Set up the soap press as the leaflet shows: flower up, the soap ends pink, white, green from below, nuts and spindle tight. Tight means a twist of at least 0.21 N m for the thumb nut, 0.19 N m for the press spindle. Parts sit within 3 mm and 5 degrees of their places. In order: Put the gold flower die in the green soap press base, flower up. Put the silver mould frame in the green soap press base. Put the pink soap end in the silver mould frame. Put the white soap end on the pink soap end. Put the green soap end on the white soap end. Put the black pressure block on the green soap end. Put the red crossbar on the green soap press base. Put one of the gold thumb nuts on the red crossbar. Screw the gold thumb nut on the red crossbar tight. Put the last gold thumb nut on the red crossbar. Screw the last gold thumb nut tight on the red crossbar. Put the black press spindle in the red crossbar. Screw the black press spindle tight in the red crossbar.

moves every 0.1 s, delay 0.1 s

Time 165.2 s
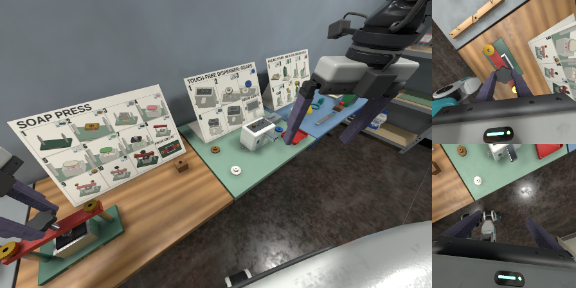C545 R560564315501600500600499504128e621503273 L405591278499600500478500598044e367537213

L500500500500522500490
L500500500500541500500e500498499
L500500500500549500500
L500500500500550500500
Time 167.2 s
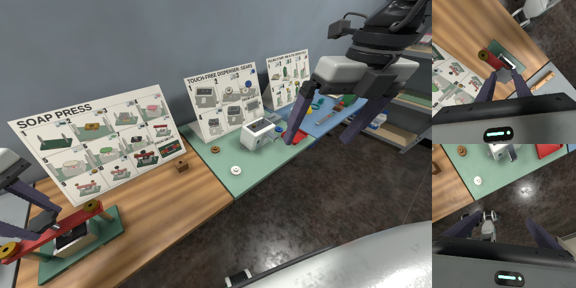C545 R560564315501600500600499504128e621503273 L405591275501600500474500403044e367539213

L502500500500551500500
L502500500500551500500e501499502
L502500499500551500500
L502500499500551500500
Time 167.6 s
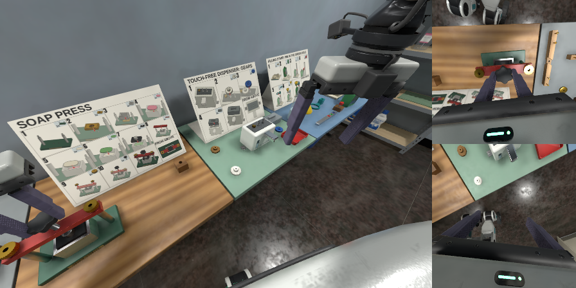C545 R560564315501600500600499504128e621503272 L404592276500600499414500449044e367539213

L501500499500551500500
L501500500500549500500
L501500500500540500500e501499501
L501500500500529500515
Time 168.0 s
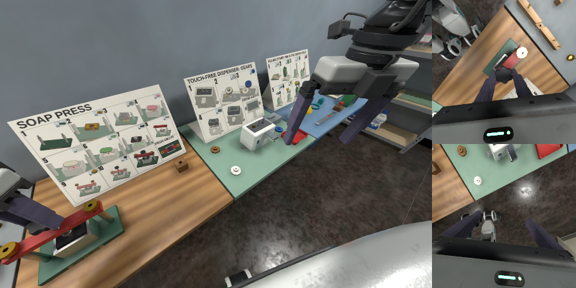C545 R560564315501600500600499504128e621503273 L404592277500600499402500518044e367540214

L501500500500516500500
hold
hold
hold
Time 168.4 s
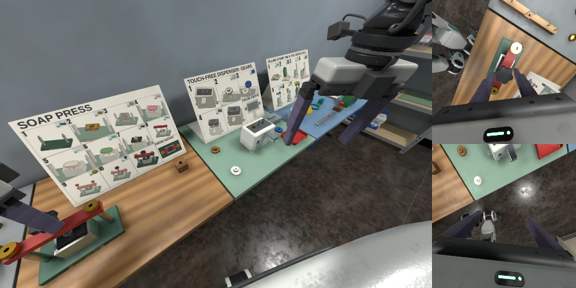C545 R560565315501600500600499504128e621503273 L404592277499600499405500531059e367540214

hold
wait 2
L500500499500479500500
L500500499500457500500
L500500500500450500500
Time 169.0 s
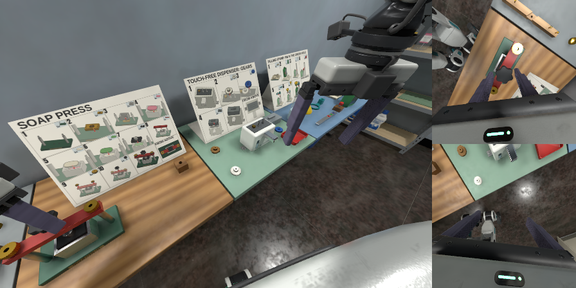C545 R560565315501600500600499504128e621503273 L404592276500600499400500509059e367540214

Re499500500 L500500500500450500500e500497500
L500500500500449500500
L500500500500449500500
L500500500500449500500
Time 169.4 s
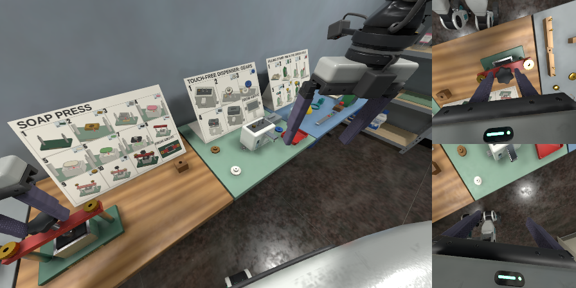C545 R560564315501600500600499504128e621503272 L404592275500600499422500437059e367539214

L500500500500450500500
L500500501500450500500e500497499
L500500501500449500500
L500500500500449500500
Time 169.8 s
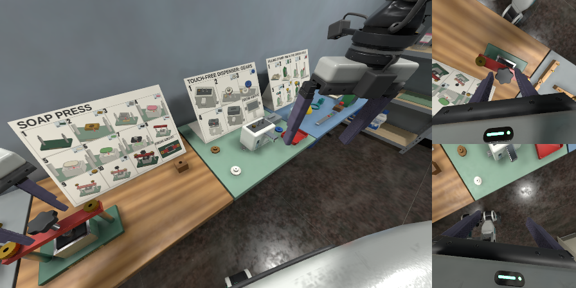C545 R560565315501600500600499504128e621503273 L405592275501600500488500401059e367539213

L500500500500450500500
L500500500500450500500
L500500500500450500500e501496499
L500500500500449500500
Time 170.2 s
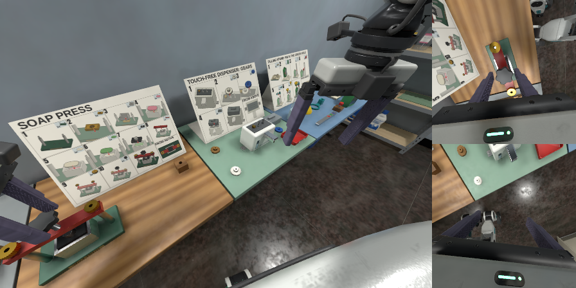C545 R560565315501600500600499504128e621503273 L407592275501600500561500421059e367539213

L500499500500449499500
L500500500500450499500
L500501500500450500500
L501500500500450500500
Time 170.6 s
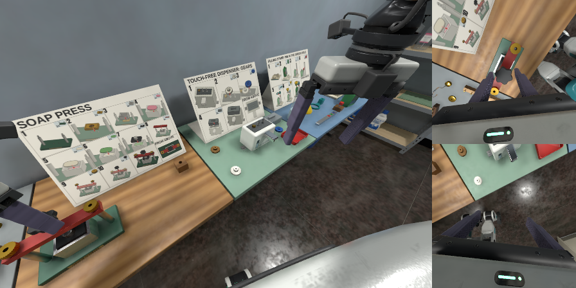C545 R560564315501600500600499504128e621503272 L407592276501600501599500486059e367538213

L501500500500449500500
L500500500499449500500e500498501
L500500500500450500500
L500500500500450500500
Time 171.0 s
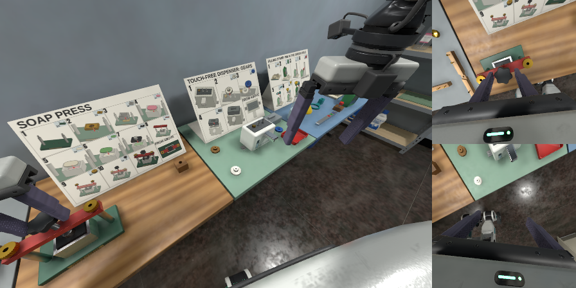C545 R560564315501600500600499504128e621503272 L407592277499600501580500560059e367538213

L499500499500449499500
L499500499500449500500e500496498
L500500500500451500500
L501500500500460500500
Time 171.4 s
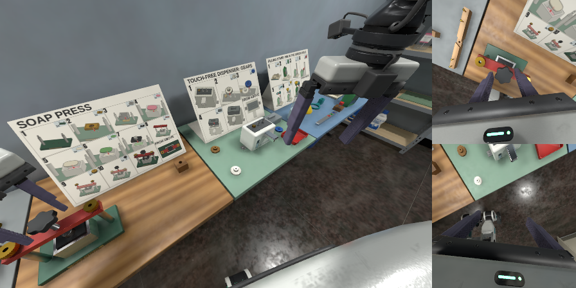C545 R560564315501600500600499504128e621503272 L406592278499600500516500599059e367537213

L500501500500471500500
L500501500500485500500
L500500500
hold
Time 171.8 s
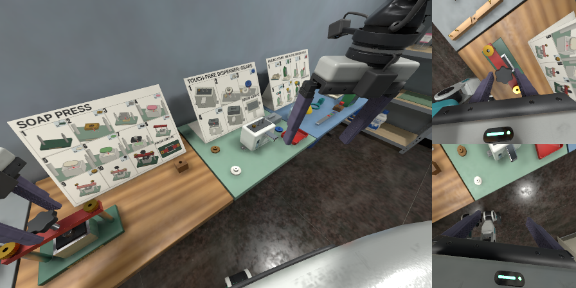C545 R560564315501600500600499504128e621503272 L405592278499600500480500598059e367537213

L500500500501500500460
L500500500501500500460
L500500500500500500460
hold
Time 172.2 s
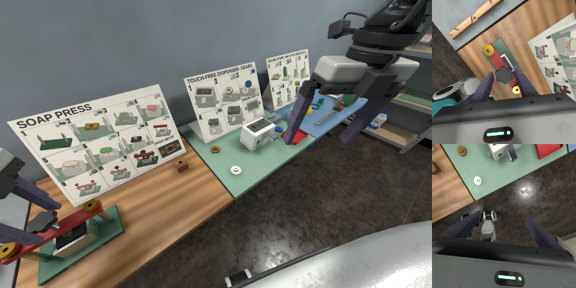C545 R560564315501600500600499504128e621503272 L405592278499600501480499598058e367537213

L500500500500500500460
L500500500500500500490
L500500500500504500490
L500500500500522500490
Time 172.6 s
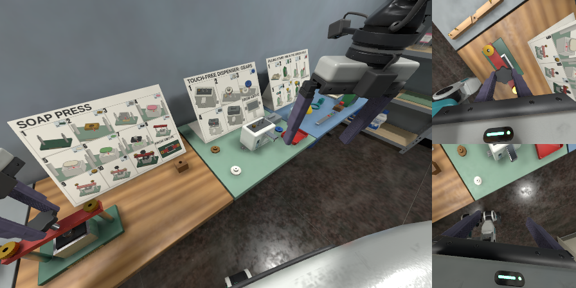C545 R560564315501600500600499504128e621503272 L405592278499600500480499598044e367537213

L500500500500541500500
L500500500500549500500
L500500500500550500500
L500500501500550500500e500497499
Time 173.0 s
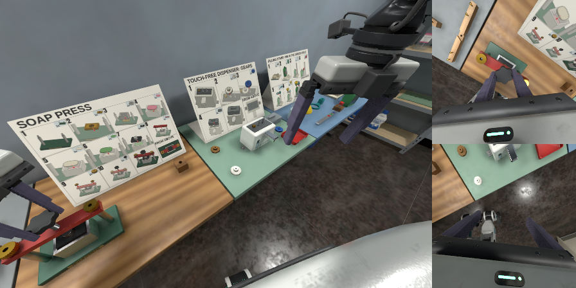C545 R560564315501600500600499504128e621503272 L406592278499600501540499592044e367538212

L501500501500551500500
L501500501500551500500
L501500501500551500500
L501500501500550500500
